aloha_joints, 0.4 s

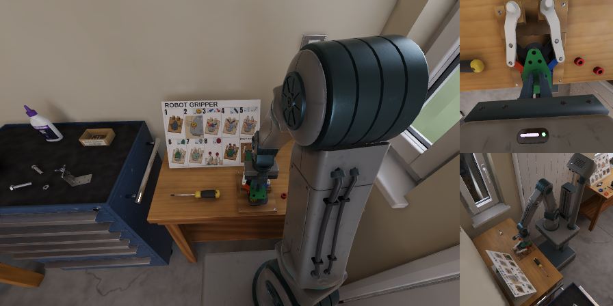R joints -22 11 -20 137 7 33 -2, 384 22 90, 0 0 -100, -1 -100 0, 11. Torso joints 521. Base. Camera 3 146 682, 68 -3 -73, -5 -100 0
[-0.387, 0.191, -0.342, 2.394, 0.117, 0.574, -0.034, 0.10, 0.521, 0.000, 0.000, 0.000]

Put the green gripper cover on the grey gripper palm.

[-0.382, 0.201, -0.340, 2.396, 0.123, 0.563, -0.043, 0.00, 0.521, 0.000, 0.000, 0.000]
